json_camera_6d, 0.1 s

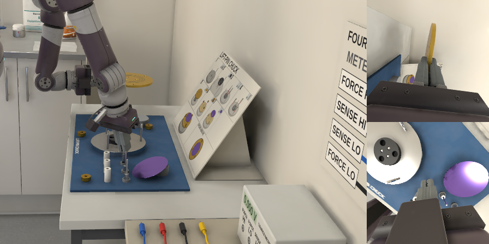R -160 66 1446, 10 79 61, 88 22 -42, 3. L -246 -145 1826, 95 -3 32, 8 -93 -35, 8. Base. Camera 642, 8 -93 -35
{"right": {"position": [-0.160, 0.066, 1.446], "rotation": [0.462, -0.579, 0.672, 0.882, 0.219, -0.418], "gripper": 0.003}, "left": {"position": [-0.246, -0.145, 1.826], "rotation": [-0.308, -0.358, 0.881, 0.084, -0.933, -0.350], "gripper": 0.008}, "base": [0.000, 0.000, 0.000]}

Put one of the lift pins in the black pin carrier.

{"right": {"position": [-0.162, 0.036, 1.465], "rotation": [0.424, -0.588, 0.689, 0.902, 0.205, -0.379], "gripper": 0.000}, "left": {"position": [-0.247, -0.146, 1.825], "rotation": [-0.308, -0.358, 0.882, 0.074, -0.933, -0.353], "gripper": 0.000}, "base": [0.000, 0.000, 0.000]}
